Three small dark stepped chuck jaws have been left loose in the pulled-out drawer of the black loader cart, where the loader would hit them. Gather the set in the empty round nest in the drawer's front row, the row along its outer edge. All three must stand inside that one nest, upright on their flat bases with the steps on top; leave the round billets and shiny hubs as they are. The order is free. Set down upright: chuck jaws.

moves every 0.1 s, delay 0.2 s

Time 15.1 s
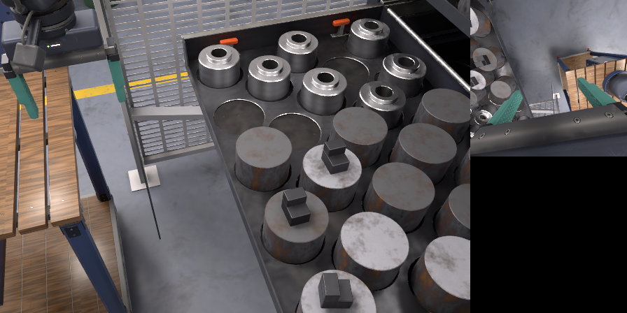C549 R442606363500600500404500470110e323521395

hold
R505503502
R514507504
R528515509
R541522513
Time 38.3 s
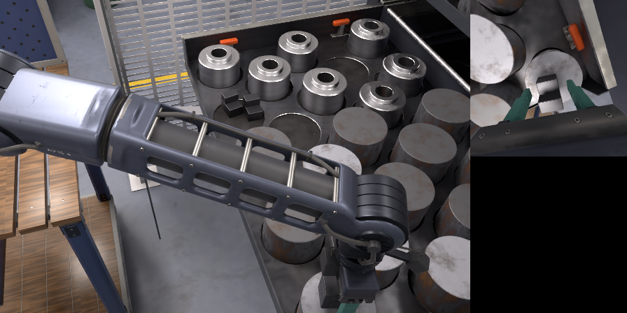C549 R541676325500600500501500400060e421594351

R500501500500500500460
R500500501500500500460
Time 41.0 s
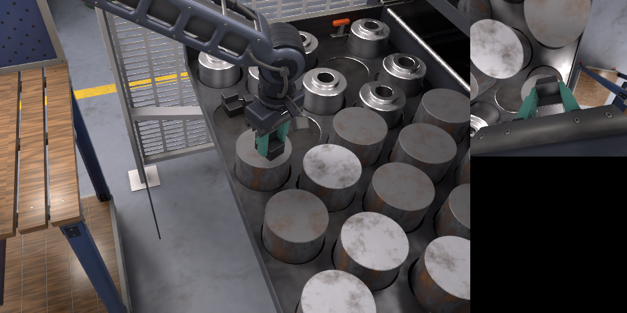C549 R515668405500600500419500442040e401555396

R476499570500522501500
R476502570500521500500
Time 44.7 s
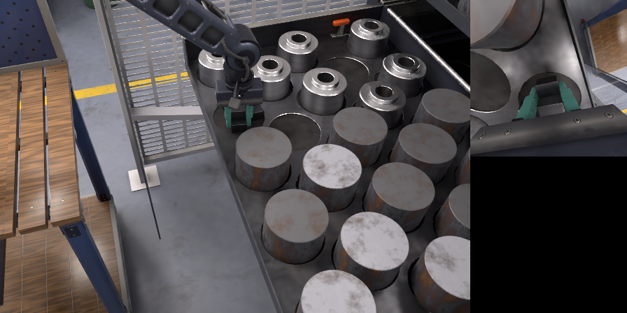C549 R500699449500600500401500489040e405562421

hold
R500495500
R500488500
R500474500
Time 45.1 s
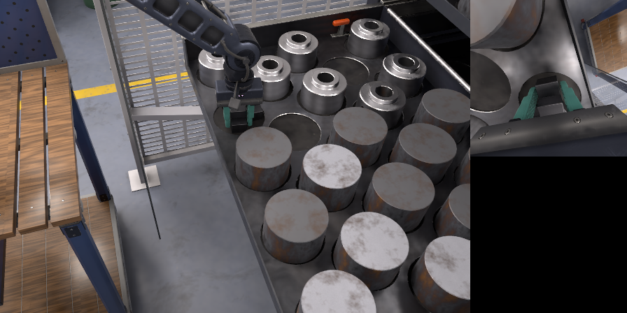C549 R500699449500600500401500489046e405562421

R500460500500501500540
R500448500500501500540
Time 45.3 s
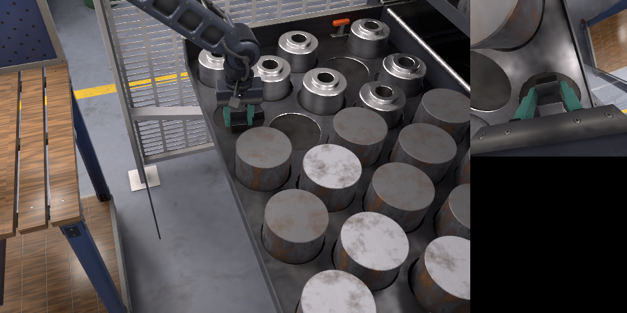C549 R500697449500600500401500489046e404561421

R500439500500500500540
R499437500500500500540
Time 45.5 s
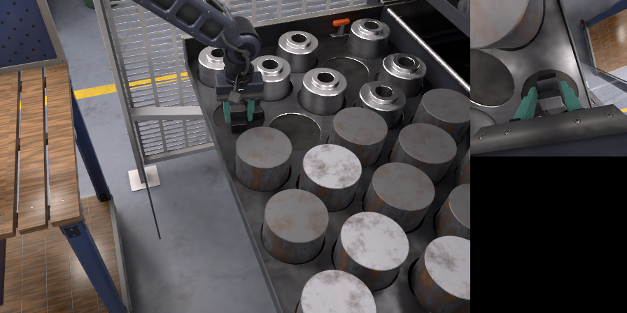C549 R500693449500600500401500489046e403559421

R500437500500500500540
R500446500500500500534
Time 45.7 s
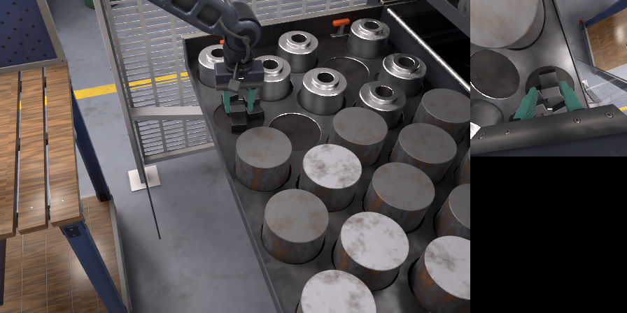C549 R500681449500600500401500489065e397554419

R500457500
R500472500
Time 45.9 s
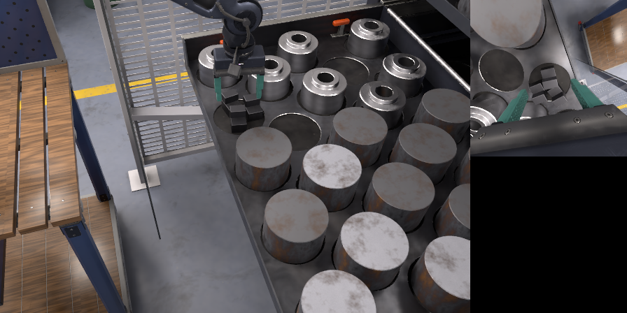C549 R500671449501600500401501489086e393551418

R500484500
hold
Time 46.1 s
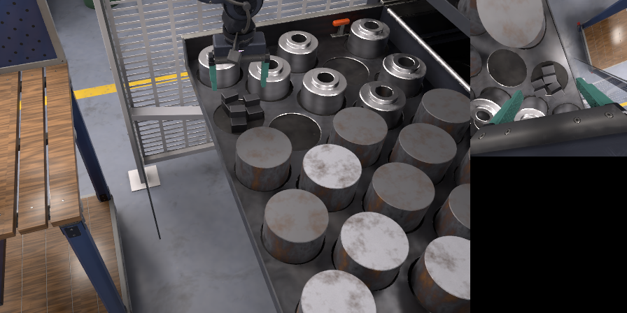C549 R500664449501600500401501489110e391549418

hold
hold
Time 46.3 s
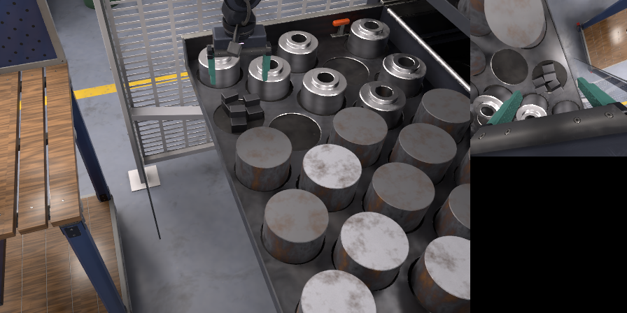C549 R500662449501600500401501489110e391549418

hold
hold
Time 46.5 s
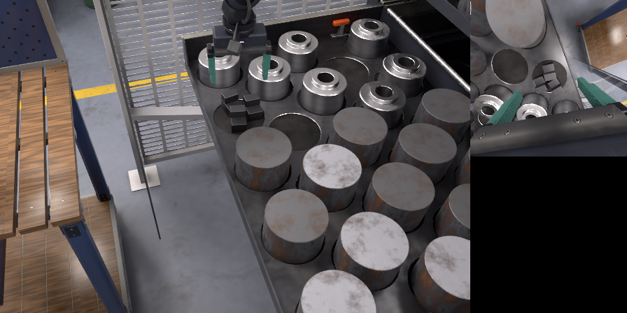C549 R500662449500600500401500489110e391549418

hold
hold
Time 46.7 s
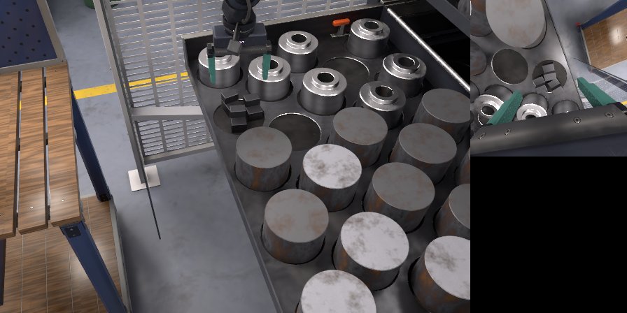C549 R500662449500600500401500489110e391549418

hold
hold
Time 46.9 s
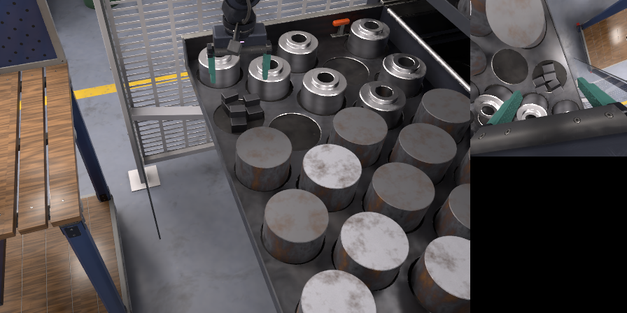C549 R500662449500600500401500489110e391549418

hold
hold
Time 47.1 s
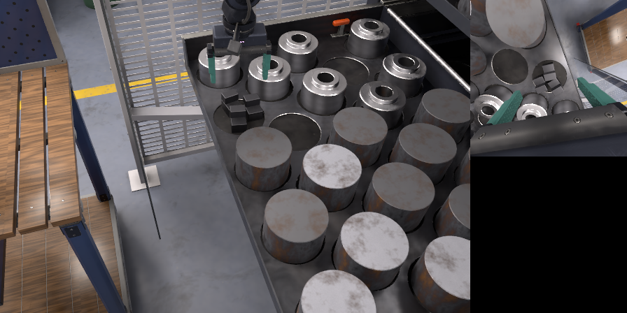C549 R500662449500600500401500489110e391549418

done
